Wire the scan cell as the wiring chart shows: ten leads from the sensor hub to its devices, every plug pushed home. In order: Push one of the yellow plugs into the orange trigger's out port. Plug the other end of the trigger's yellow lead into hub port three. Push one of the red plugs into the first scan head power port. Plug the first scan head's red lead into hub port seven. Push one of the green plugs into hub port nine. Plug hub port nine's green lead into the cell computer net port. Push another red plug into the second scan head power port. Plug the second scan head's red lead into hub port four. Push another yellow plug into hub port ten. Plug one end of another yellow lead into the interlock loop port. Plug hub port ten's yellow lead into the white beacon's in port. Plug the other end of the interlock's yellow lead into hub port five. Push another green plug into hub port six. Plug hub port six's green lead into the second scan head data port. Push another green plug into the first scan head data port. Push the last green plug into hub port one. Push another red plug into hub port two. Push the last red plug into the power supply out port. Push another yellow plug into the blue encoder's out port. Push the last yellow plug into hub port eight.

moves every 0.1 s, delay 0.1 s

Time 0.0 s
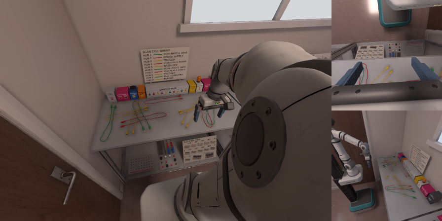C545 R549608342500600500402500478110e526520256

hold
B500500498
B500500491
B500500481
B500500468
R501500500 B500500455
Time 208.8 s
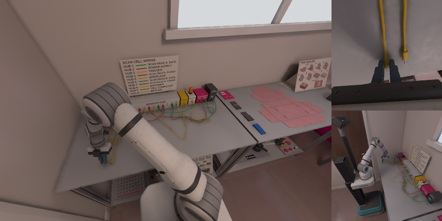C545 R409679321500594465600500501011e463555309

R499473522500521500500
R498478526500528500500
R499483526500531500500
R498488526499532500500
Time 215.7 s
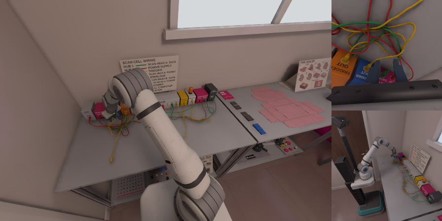C545 R407662386468593518451500413028e478551322

R506498474500473500500
R506499472500472500500
R506500472500472499500
R506499472500471499500
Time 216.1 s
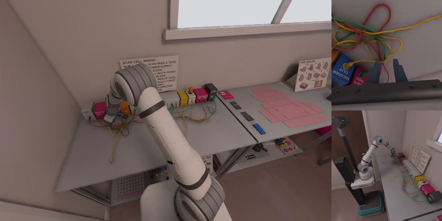C545 R409662374464593504489500401028e481547320

R506500470500470500500
R506501470500469500500
R506502470500469499500
R505502470500469499500
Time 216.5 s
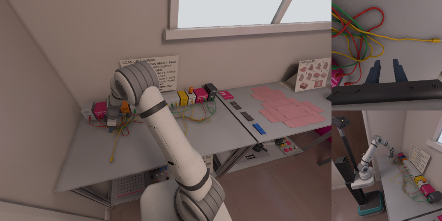C545 R412662362467594489534501406028e481546318

R506502470500469499500
R507503470499469500500
R507504470499469500500
R506505470500469499500
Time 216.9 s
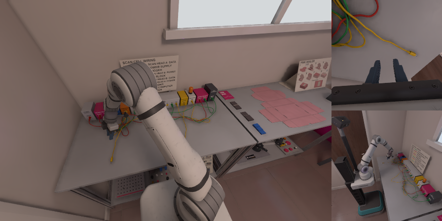C545 R415663349476594475573500431028e479546316

R505505471501469499500
R506506472500469500500
R506507472500469500500
R506508473500470500500
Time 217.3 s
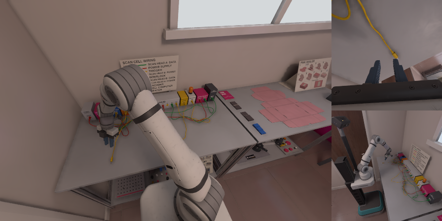C545 R417666336490594467596500472028e475546312

R505509475500472500500
R504511480500478500500
R503512486500488499500
R502509492500495500500
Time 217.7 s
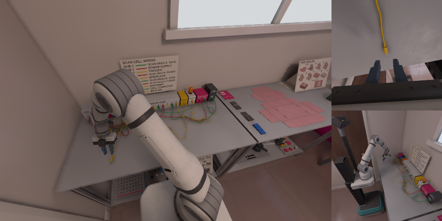C545 R419670326503594466600500509028e471548309

R501504497
R500500499500500500500
R500500500
R500500500
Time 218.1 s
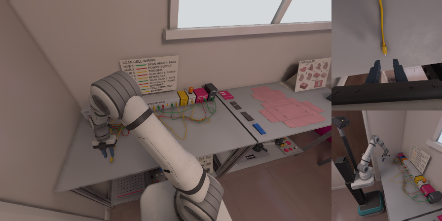C545 R420672325504594466599500511028e470548309

R500502501
R498505502
R497510502
R498517501
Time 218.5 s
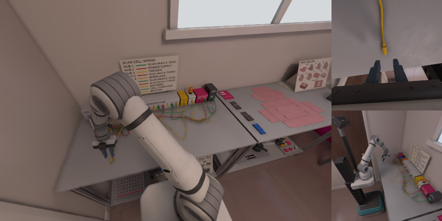C545 R419673325504594466599500511028e469550310

R499520501500499500500
R499520500
R500517500
R501512500
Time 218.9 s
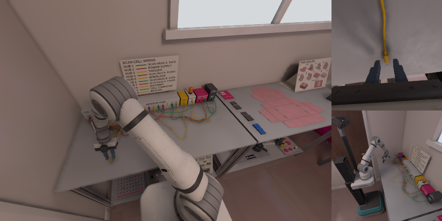C545 R419682326505594466599499512028e465555312

R500506500
hold
hold
R500500500500500500472
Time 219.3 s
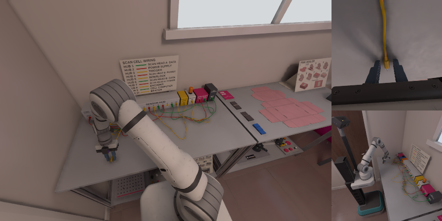C545 R419684326504594466599500512028e464556313

hold
hold
hold
hold
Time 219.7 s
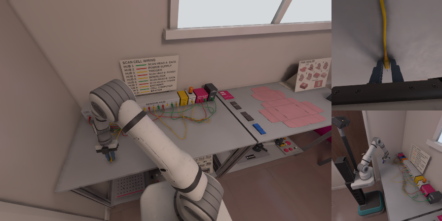C545 R419684326504594466599500512012e464556313

hold
hold
hold
R503489503501500500500
R507479507502502501500
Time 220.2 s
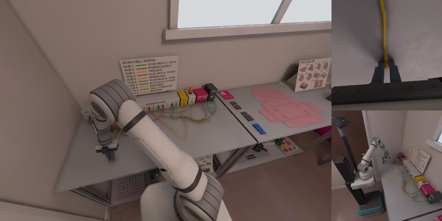C545 R419683326505594467599499512011e466555312

R515473515504511501500
R521474523506520500500
R524479527507526499500
R525484527507529498500
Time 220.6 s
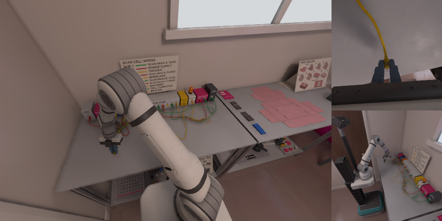C545 R427672335496597474599500486011e477545312

R525488527507530497500
R525490528507531497500
R525492528506531497500
R525493528504530497500
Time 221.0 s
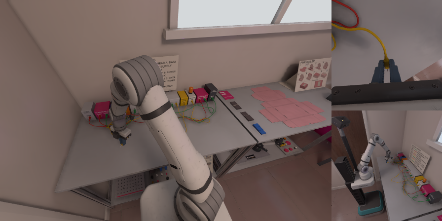C545 R438668347491599487582500443011e486539312

R525494528504530496500
R525495528503531496500
R526495529502531497500
R526496529502531497500
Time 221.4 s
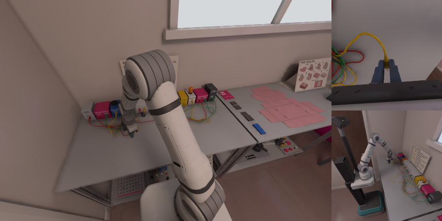C545 R449665359491599495548500412011e493537314

R526498530501531497500
R526498530501531498500
R527499530500531498500
R528499530500532499500
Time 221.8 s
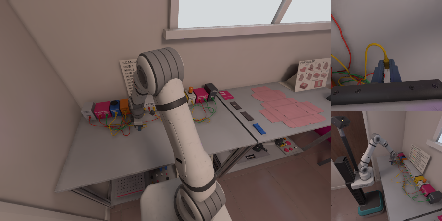C545 R460665372493600500503500400011e498537319

R528499531500532500500
R528499531501531501500
R528500532501531501500
R528501533501531502500
